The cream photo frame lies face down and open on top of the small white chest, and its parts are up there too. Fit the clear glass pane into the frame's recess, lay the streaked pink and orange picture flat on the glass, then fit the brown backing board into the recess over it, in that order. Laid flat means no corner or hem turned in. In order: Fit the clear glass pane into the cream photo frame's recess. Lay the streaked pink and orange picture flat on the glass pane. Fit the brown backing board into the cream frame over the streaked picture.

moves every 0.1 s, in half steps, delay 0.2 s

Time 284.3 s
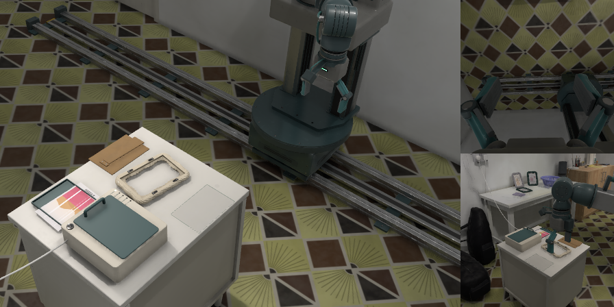C541 R574706536500600500422500562096e576655561

hold
B500504497
B500513490
B500526481
B499539472
B498549464
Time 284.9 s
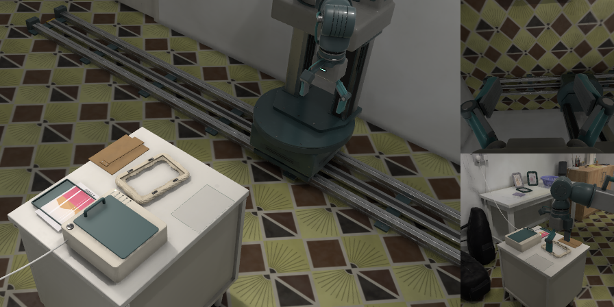C541 R573706534500600500424500565096e576655558

B497556459
B494561456
B492562454
B491560455
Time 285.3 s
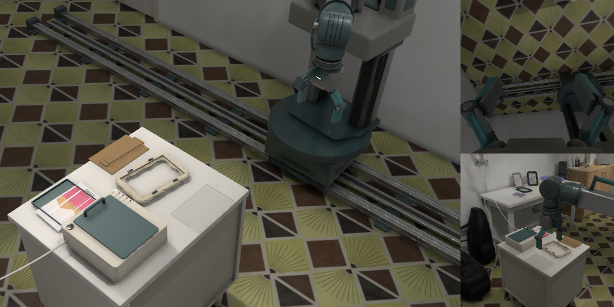C541 R569706524500600500432500573096e575655548

B489555458
B489548464
B490538471
B492527479
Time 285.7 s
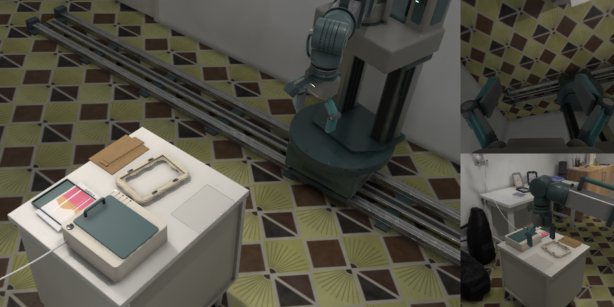C541 R566706517500600500442500581096e575655540

B496515488
hold
hold
hold
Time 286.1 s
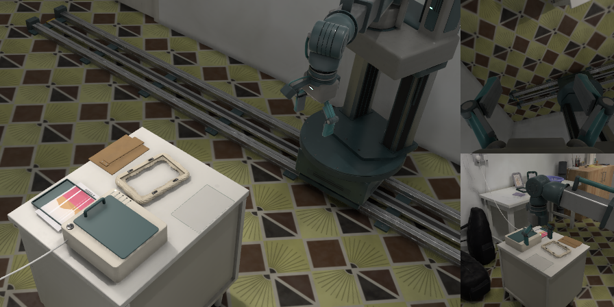C541 R565707515500600500445500584096e575655538

hold
hold
hold
R500502500
R500510500e500510500
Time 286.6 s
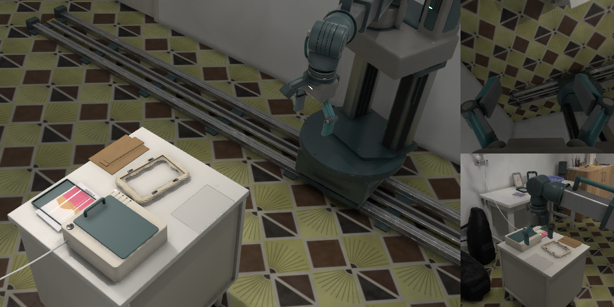C541 R565706515500600500445500584096e575655538

R500524500e500524500
R500540500e500540500
R500554500e500554500
R500566500e500564502
R500566500e500566500
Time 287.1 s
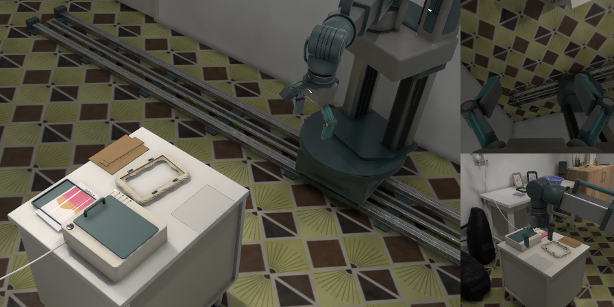C541 R565711515500600500445500584096e575661538

R500564500e500564500
R500562500e500560502
R500560500e500560500
R500556500e500556500
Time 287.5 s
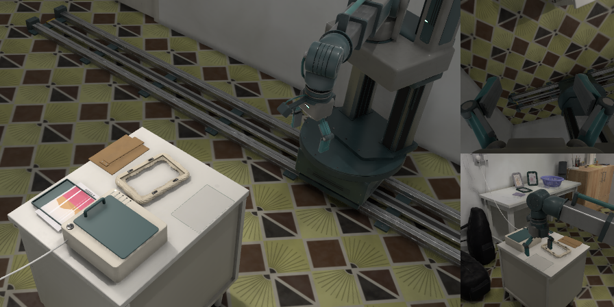C541 R565722515500600500445500584096e575672538

R500554500e500554500
R500552500e500552500
R500550500e500550500
R500548500e500548500
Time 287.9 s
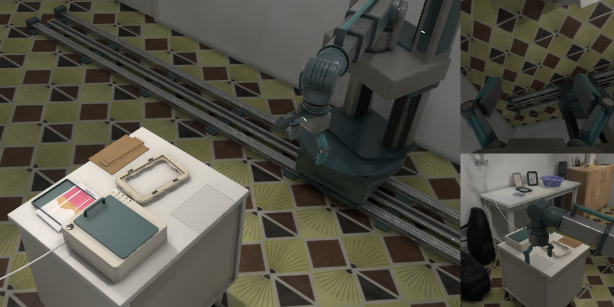C541 R565732515500600500445500584096e575681538

R500548500e500548500
R500548500e500548500
R500548500e500548500
R500540500e500542500
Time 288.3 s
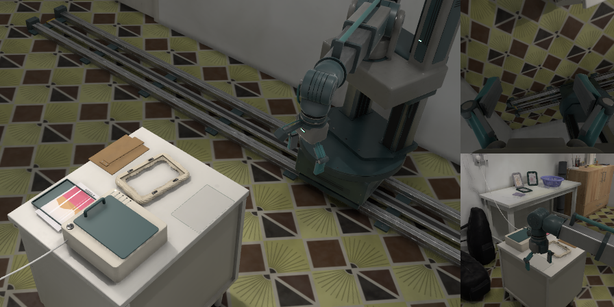C541 R565740515500600500445500584096e575689538

R500528500e500530500
hold
hold
hold
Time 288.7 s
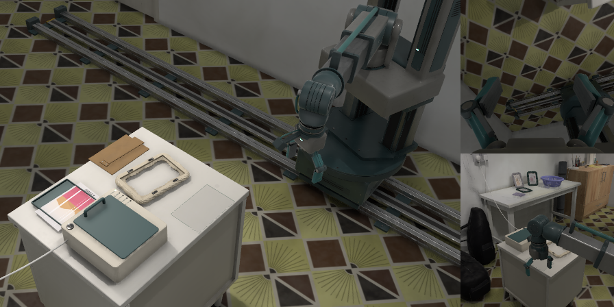C541 R565746515500600500445500584096e575695538

hold
R485502498503498503493
R463502493508494508475
R431504486516490515500
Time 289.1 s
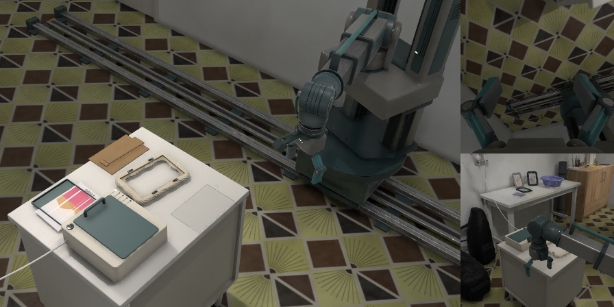C541 R565746515500600500445500584096e575695538

R403506481523484519460
R383506477527482524500
R372506474529480528465
R370504472530478530500
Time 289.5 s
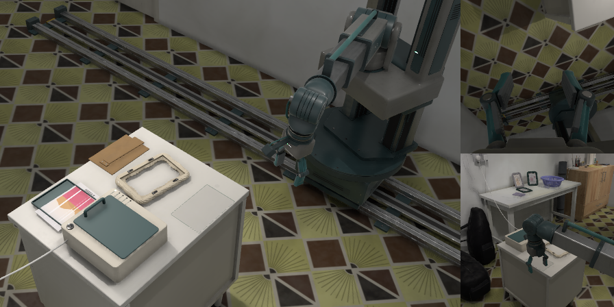C541 R551747513489599511440485578054e567696529

R368504473532478529473
R368506473532478529500
R370508474529480528478
R378522481527480524500
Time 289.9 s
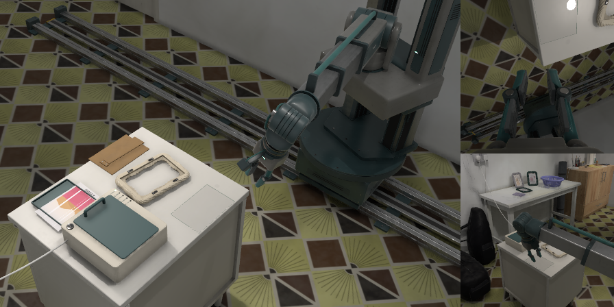C541 R529748508472593525435462566017e556699516

R390538490522484521495
R414558501516488517500
R438572507511492512500
R458582512
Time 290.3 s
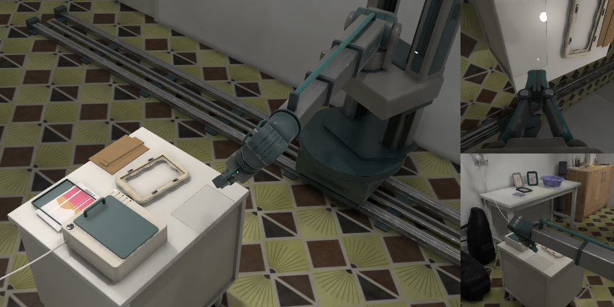C541 R510753506458584534435446553000e545708508

R469582516
R479572515
R485558514
R492536508
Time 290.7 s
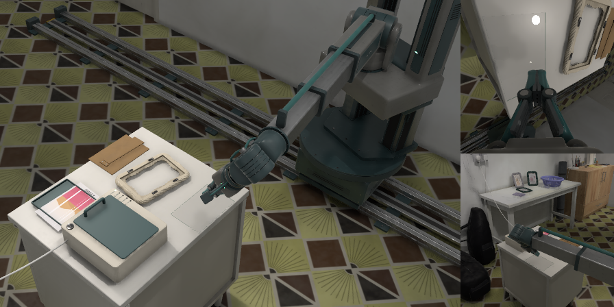C541 R504767508455582535435443551000e542721510

hold
hold
hold
hold
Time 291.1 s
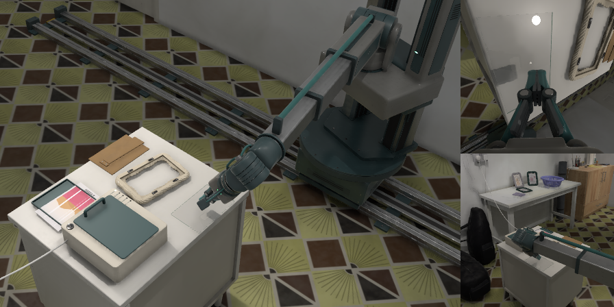C541 R503771509455582535435443551000e541725511

R500506500
R500514500
R498524500
R498530499
R498528499
R500526498
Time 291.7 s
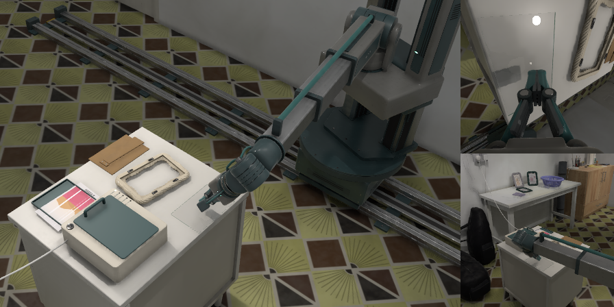C541 R502774509455582535435443551000e540728511

R507516494
R516510490
R526504481
R531504476
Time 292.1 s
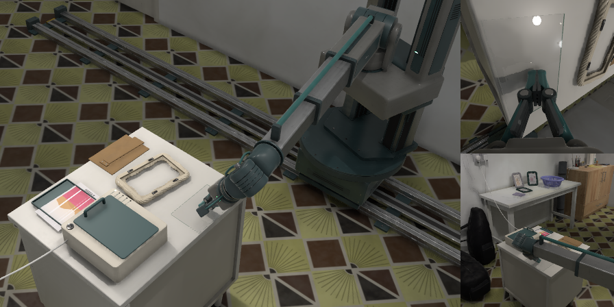C541 R503777508455582535436443551000e541731510

R531504476
R528502479
R522490482
R520478483503500503514
